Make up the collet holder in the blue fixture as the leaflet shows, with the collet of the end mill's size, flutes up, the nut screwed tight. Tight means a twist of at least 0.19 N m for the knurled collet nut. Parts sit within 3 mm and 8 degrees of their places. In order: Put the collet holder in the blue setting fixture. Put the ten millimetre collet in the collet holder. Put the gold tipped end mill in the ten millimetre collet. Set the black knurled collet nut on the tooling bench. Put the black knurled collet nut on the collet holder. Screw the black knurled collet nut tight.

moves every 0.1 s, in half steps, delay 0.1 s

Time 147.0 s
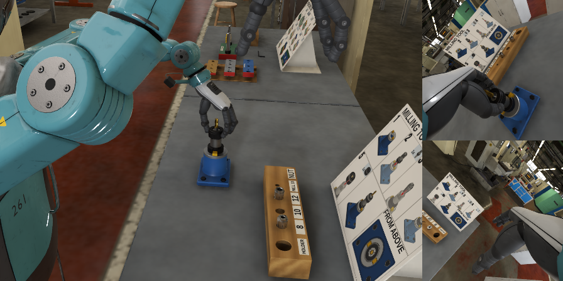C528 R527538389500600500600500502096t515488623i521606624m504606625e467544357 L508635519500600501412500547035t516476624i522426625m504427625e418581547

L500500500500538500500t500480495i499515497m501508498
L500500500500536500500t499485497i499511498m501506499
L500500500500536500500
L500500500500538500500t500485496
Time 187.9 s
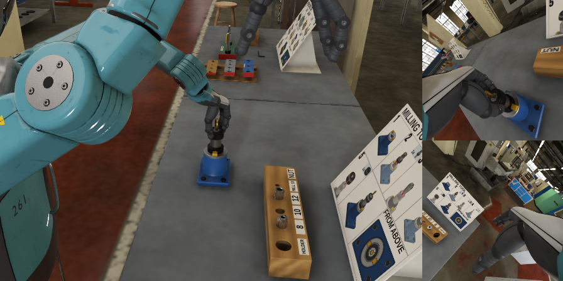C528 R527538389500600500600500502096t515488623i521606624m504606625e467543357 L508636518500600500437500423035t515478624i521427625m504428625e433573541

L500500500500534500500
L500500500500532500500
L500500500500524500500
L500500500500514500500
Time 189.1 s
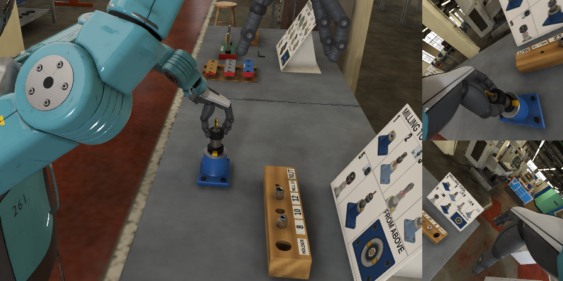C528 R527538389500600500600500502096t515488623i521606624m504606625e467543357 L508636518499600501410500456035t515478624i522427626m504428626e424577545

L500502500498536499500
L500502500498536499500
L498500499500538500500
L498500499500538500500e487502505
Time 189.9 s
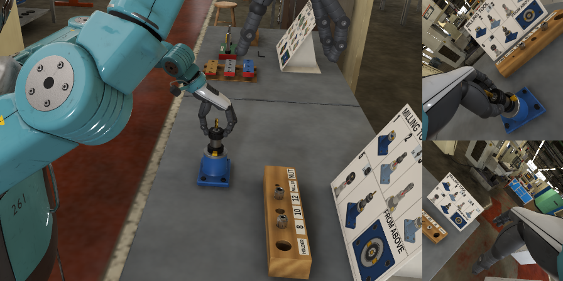C528 R527538389500600500600500502096t515488623i521606624m504606625e467543356 L508636518500600501400500505035t515478624i521427625m504428625e417579547

L500500500500536500500t502480495i499514497m501507498
L500500500500536500500t502477494i499516497m501508498
L500500500500538500500t501483496i499512498m501506499
L500500500500538500500
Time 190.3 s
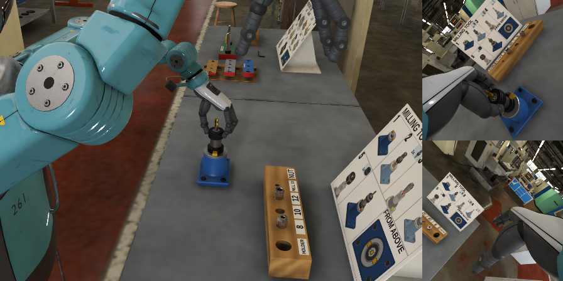C528 R527538389500600500600500502096t515488623i521606624m504606625e467543356 L508636518500600500406500535035t515478624i521427626m504428625e417580547

L500500500500536500500i499512497m501506498
L500500500500530500500
L500500500500522500500
L500500500500512500500
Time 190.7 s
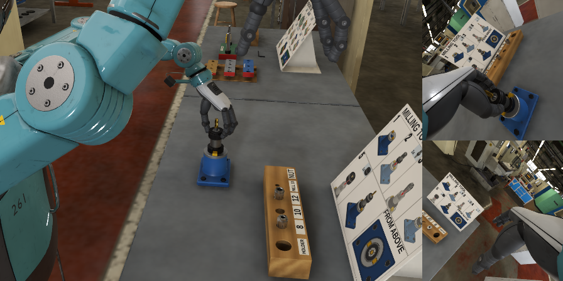C528 R527538389500600500600500502096t515488623i521606624m504606625e467543356 L508636518500600500416500554035t515478624i521427625m504428625e419580547

Lt501481495i499513497
Lt501478494i499515497m500507498
Lt501476493i500516496m500508498
Lt502475493i500517496
L500500500500508500500
Re499500502 L500500500500516500500e510492497
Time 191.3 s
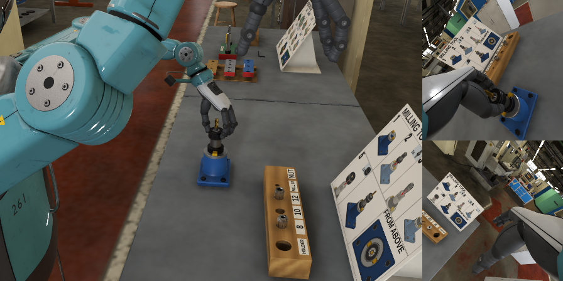C528 R527538389500600500600500502096t515488623i521606624m504606625e467543356 L508636519500600500417500556035t516477624i521427625m503428625e420580546

L500500500502524501500
L500500500502532501500
L500500500500536500500
L498500499498536499500t499475492
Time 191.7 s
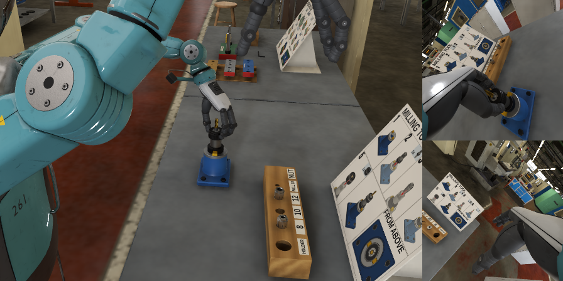C528 R527538389500600500600500502096t515488623i521606624m504606625e467543356 L509636519500600501429499571035t518477624i521427625m503429625e424578545

L500500497500536500500
L498500499500538500500
L498500499500538500500t497476493
L498500499500536500500
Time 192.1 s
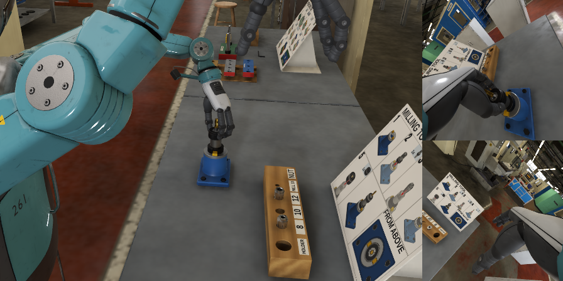C528 R527538389500600500600500502096t515488623i521606624m504606625e467543356 L509636519501600500450500587034t519477624i521427625m503429625e430578543

L498500499502536501500t495476492i499518495m502508497
L500500500502538501500e536490481
L502500501500538500500t493476492
L502498501500536500500
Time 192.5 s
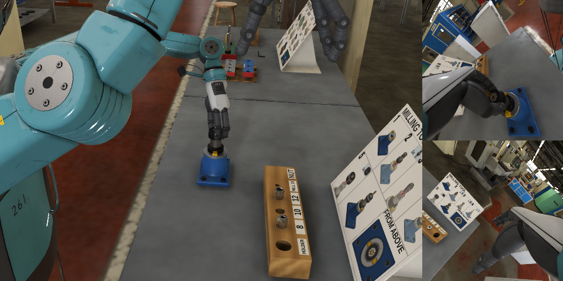C528 R527538389500600500600500502096t515488623i521606624m504606625e467543356 L508636518500600500474500597034t519477624i520428625m504428625e437577540

L500498500500536500500
L502498501500538500500t490476493i501517496
L502500501502538501500
L503500502503538500500
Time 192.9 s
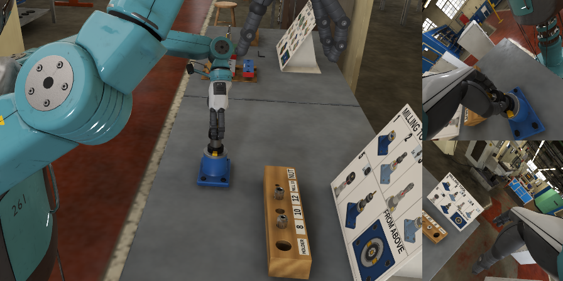C528 R527538389500600500600500502096t515488623i521606624m504606625e467543356 L508635518500600500499500600032t520476624i521431625m504428625e444578535

L506502502501538498500t490477493i499512497m501510497
L507502500501536498500
L508502499500530500500t488479493i499510497m501512497
L511502498500522500500
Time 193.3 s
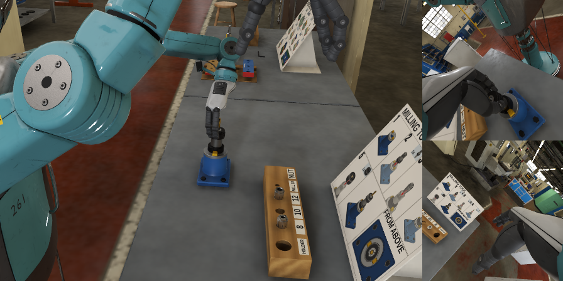C528 R527538389500600500600500502096t515488623i521606624m504606625e467543356 L507636519500600500522500598028t521473624i521433624m504427625e448579532

L512502497501512498500t487482493
hold
hold
Lt494492498i500504499m501506498
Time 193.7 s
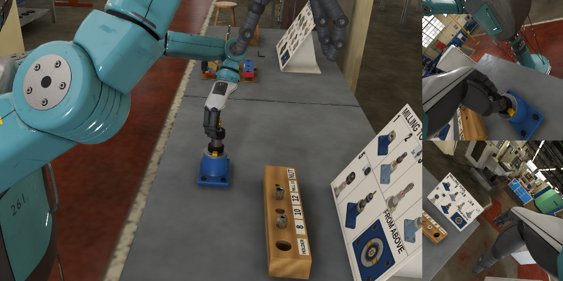C528 R526538389500600500600500502096t515488623i521606624m504606625e467543356 L507636519500600500531500595026t521471623i521434624m504427625e451579530

Lt500500501i500500501m500501500
Lt500501500i500499500m500499500
Lt498501500i500499500m499498500
Lt496501500i500499500m500498500
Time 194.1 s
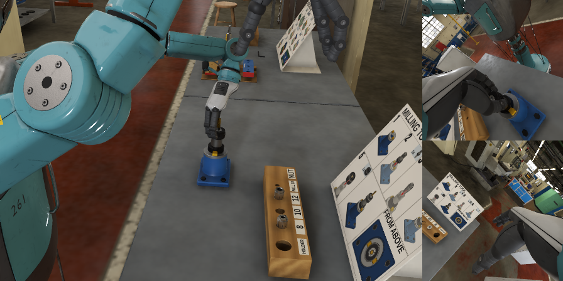C528 R527538389500600500600500502096t515488623i521606624m504606625e467543356 L508636519500600500532500595032t525475624i522431625m504425626e452579529

L506500499500500500500t496501500i499499500m500497500
Lt494510500i499491500m500492500
Lt491516500i499486500m500491500
Lt491517500i499485500m500494500
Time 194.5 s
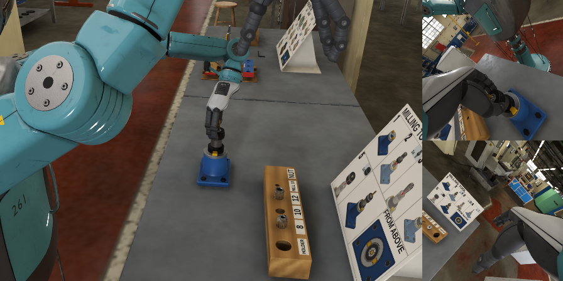C528 R527538389500600500600500502096t515488623i521606624m504606625e467543356 L509636518501600500532500595049t519484624i521421625m504418626e452579529

L500502500t496508500i500494500m500498500
Lt499500500i501500500
Lt501497500
Li500502500
hold
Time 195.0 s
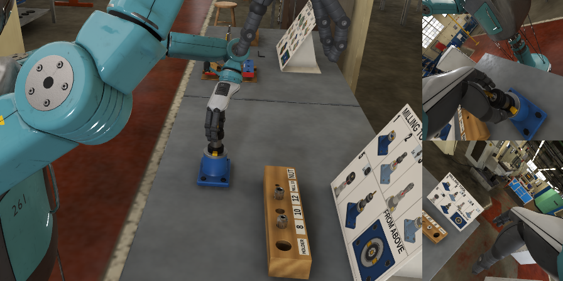C528 R527538389500600500600500502096t515488623i521606624m504606625e467543356 L509636518500600500532500595059t515490624i521417625m504416626e452580529

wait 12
L500500500500486500500
L501502498500470500500e475490521
L501502498500452500500
L500500500500440500500
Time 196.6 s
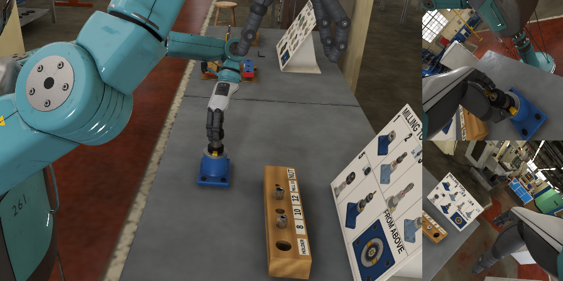C528 R527538389500600500600500502096t515488623i521606624m504606625e467543356 L509636518500600500518500598058t515490624i521417625m504416626e447578533

L499500502500434500500
L499500502498432499500
L500498500500430497500
L500498500500430500500e436496531
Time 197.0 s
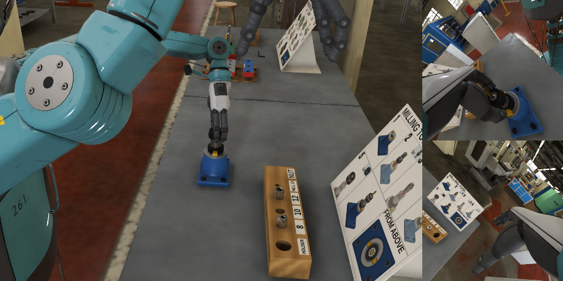C528 R527538389500600500600500502096t515488623i521606624m504606625e467543356 L509636519500600501470499595058t515490624i521417625m504416626e433578541

L501498498500432500500
L501500498498432499500
L498502499498432499500
L497500500500430500500
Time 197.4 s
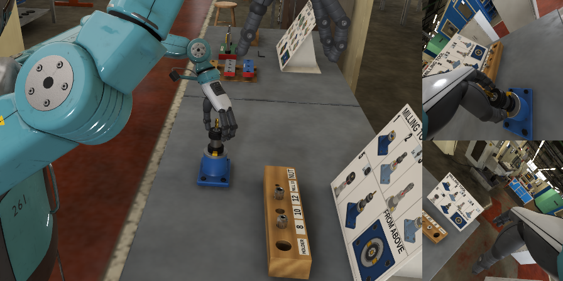C528 R527538389500600500600500502096t515488623i521606624m504606625e467543357 L509636519500600501432499573058t515490624i521417625m504416626e425578545

L498500499500430500500
L500500500500432500500
L500500500500432500500
L500500500498430499500
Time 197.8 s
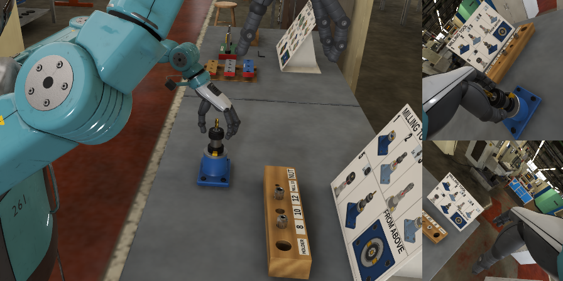C528 R527538389500600500600500502096t515488623i521606624m504606625e467543357 L508636519499600501403499525058t515490624i521417625m504416626e417580547

L502500501500430497500
L502500501500432500500
L501498498500444500500
L500498497500460500500
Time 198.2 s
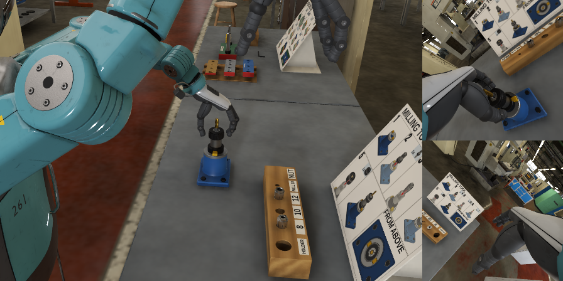C528 R527538389500600500600500502096t515488623i521606624m504606625e467543357 L508636519499600500402500482058t515490624i521417625m504416626e419579547

L498500499500478500500
hold
hold
Lt500499500i500501500
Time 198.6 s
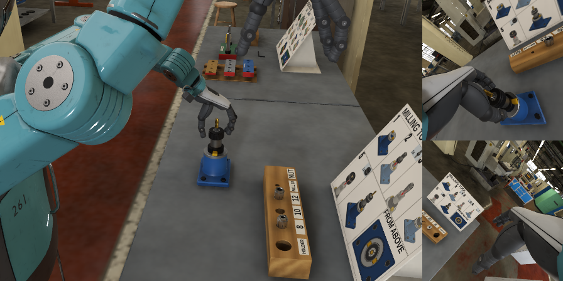C528 R527538389500600500600500502096t515488623i521606624m504606625e467543357 L508636518499600500407500464057t515489624i521417625m504417626e422578546

Lm500502500
hold
Lm500501500
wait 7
Lt500499500i500501500m500501500
Lt500493500i500504500m500503499
Lt500498500i500502500m500502500
Lt500496500i500503500m500502500
Lt500489499i500508500m500505500
Lt500497500i500504500m500504500
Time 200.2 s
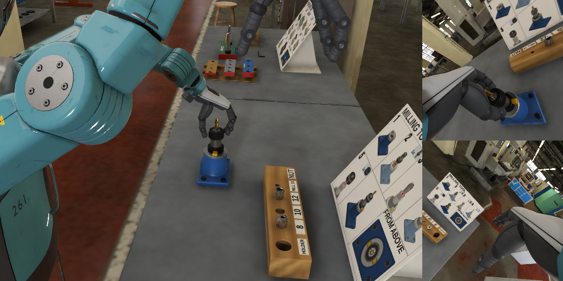C528 R527538389500600500600500502096t515488623i521606624m504606625e467543357 L508636518499600500407500464049t515485624i521421625m504420625e422578546

Lt500497500i500505500m500505500
Lt500503500i500499500m500505500
Lm500505500
Lm500505500
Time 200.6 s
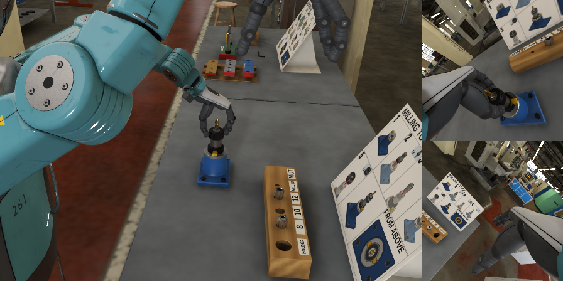C528 R527538389500600500600500502096t515488623i521606624m504606625e467543357 L508636518499600500407500464040t515481624i521425625m504426625e422578546

Lt500491499i500507499m500503499
Lt501479496i500515497m500506498
Lt503469491i499520495m500510496
Lt502476494i499516496m500508497
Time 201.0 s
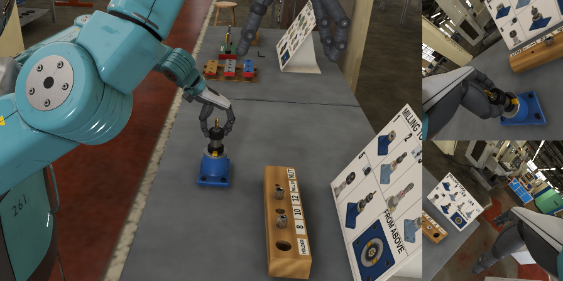C528 R527538389500600500600500502096t515488623i521606624m504606625e467543357 L508636518499600500407500464036t515478624i521427625m504428625e422578546

L501500498t503475493i499518496m500510497
Lt503473492i500519495m500511497
hold
Lt503472491i499519495
Lt503471491i499520495
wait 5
L500500500500506500500
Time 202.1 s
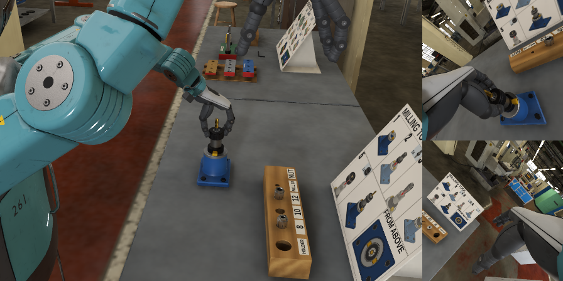C528 R527538389500600500600500502096t515488623i521606624m504606625e467543357 L508636518499600500407500464035t514478624i521428625m504429625e422578546

L500500500500512500500
L500500500500514500500
L500502497500514500500
L500502497500514500500
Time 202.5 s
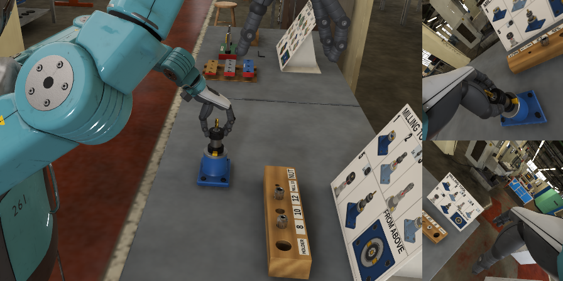C528 R527538389500600500600500502096t515488623i521606624m504606625e467543357 L508636519499600500404500471035t516478624i521428625m504429625e420579546

L498502499500512500500
hold
L500502497
hold
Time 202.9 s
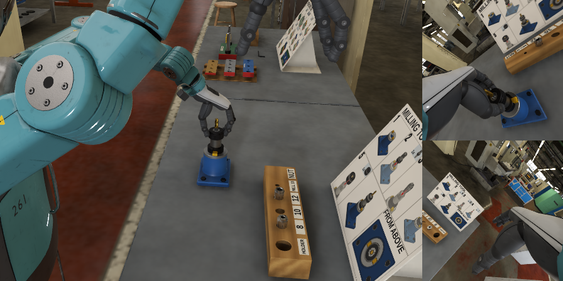C528 R527538389500600500600500502096t515488623i521606624m504606625e467543357 L508636519500600501403500477034t517478624i521428625m503429625e420579547

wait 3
Lt499471491i499520494m501509497
hold
hold
L500502497500506500500
L500502497500512500500
L498502499500516500500
L501502498500514500500
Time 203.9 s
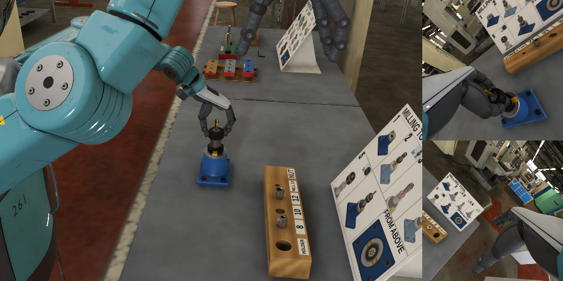C528 R527538389500600500600500502096t515488623i521606624m504606625e467543357 L508636519500600501402500481034t518478624i520427625m503430625e419579547

L501502498500512500500t497471490
L500502497500510500500
hold
Lt495471490i501521494
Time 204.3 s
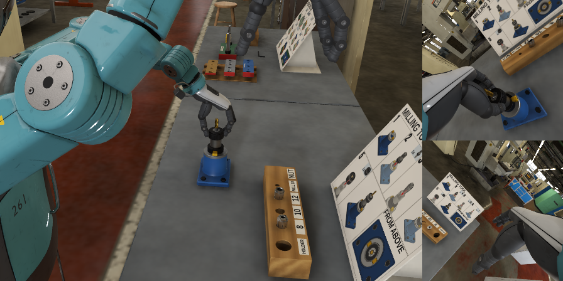C528 R527538389500600500600500502096t515488623i521606624m504606625e467543357 L508636519500600501401500487034t519477624i520427625m503430625e418580547

hold
hold
Lt494472490
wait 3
Lt494472491m502508498
Lt496484496i500512498m501504499
Lt500498500i500501500m500501500
Lt500501500i500499500m499499500
Lt500501500i500499500m500499500
Lt500501500i500498500m500498500
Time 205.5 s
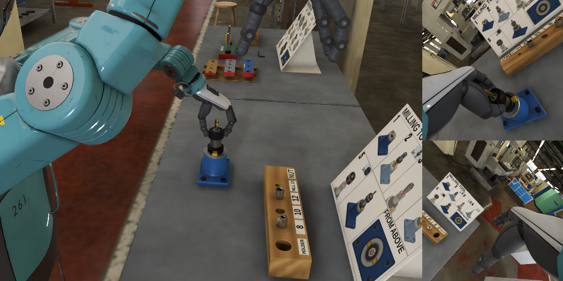C528 R527538389500600500600500502096t515488623i521606624m504606625e467543356 L508636518500600500401500488039t517480624i520425625m503428625e418580547

Lt501502500i500498500m500498500
Lt500508500i500492500m500491500
Lt499512500i500488500m501486499
Lt498510500i501492500m501489500
Li501497500m501495500
